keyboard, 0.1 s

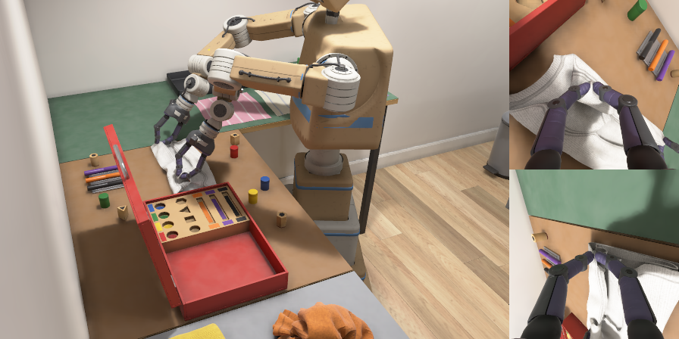R -322 871 1498, -57 79 -25, 72 62 31, 0, tips 0 -7 148, 0 8 148. L -219 856 1277, -55 79 -28, -81 -41 43, 0, tips 0 5 148, 0 -12 148. Base. Camera 905, 1 55 83, 100 -1 0

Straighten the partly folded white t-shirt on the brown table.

R> thumb 0 -12 4 index 0 15 7 L> x1 thumb 0 9 2 index 0 -8 3
